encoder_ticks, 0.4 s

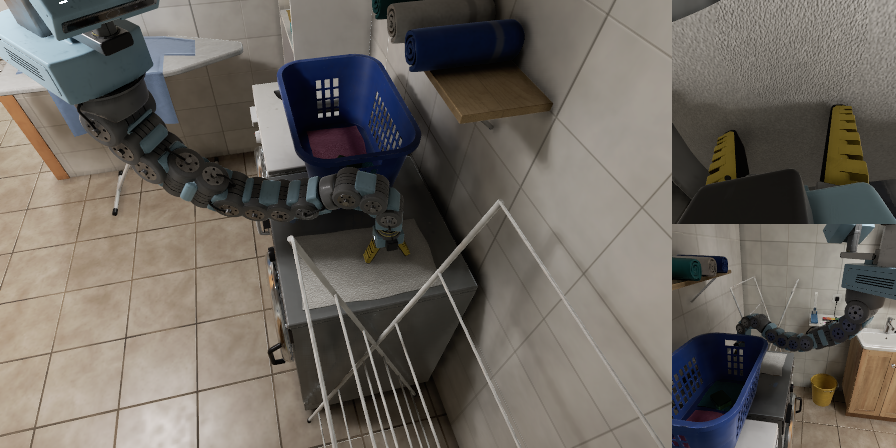R joints -18 19 -10 15 -10 -38 70, 694 336 16, 4 5 -100, -65 -76 -6, 91. Torso joints 322. Base. Camera 1006 -329 1041, -39 51 -77, 79 61 1
1849,2266,1939,2217,1935,1613,2844,91,322,0,0,2048

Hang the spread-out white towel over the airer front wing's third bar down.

1847,2282,1939,2182,1942,1631,2863,91,321,0,0,2048
